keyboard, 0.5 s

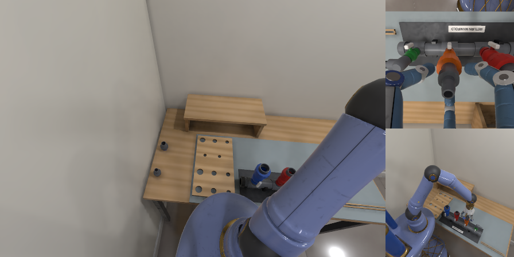R 505 631 272, 1 100 0, -81 1 58, 52, tips 0 -34 147, 30 17 146, -30 17 147. Base. Camera 842, 0 79 62, 100 0 0

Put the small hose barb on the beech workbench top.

> x26 thumb 0 13 0 index -9 -5 0 middle 10 -6 0
